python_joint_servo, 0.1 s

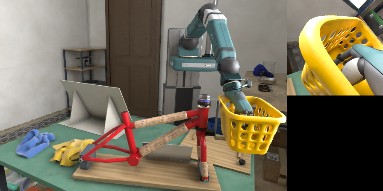R joints -2 62 73 8 0, 767 37 935, 0 0 -100, 100 3 0, 5, tips 5 32 125, 25 58 125, 7 45 70. Torso joints 756. Base. Camera 1439 -322 1234, -97 2 -26, 2 100 2
arm.servo_j([-0.030, 1.079, 1.276, 0.138, -0.001])
arm.gripper.move(0.005)
arm.move_thumb(0.005, 0.032, 0.125)
arm.move_index(0.025, 0.058, 0.125)
arm.move_middle(0.007, 0.045, 0.070)
torso.move(0.756)
base.move(0.000, 0.000, 0.000)

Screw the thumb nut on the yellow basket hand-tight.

arm.servo_j([-0.031, 1.080, 1.276, 0.138, 0.000])
arm.gripper.move(0.000)
arm.move_thumb(0.017, 0.043, 0.122)
arm.move_index(0.019, 0.049, 0.121)
arm.move_middle(0.007, 0.045, 0.069)
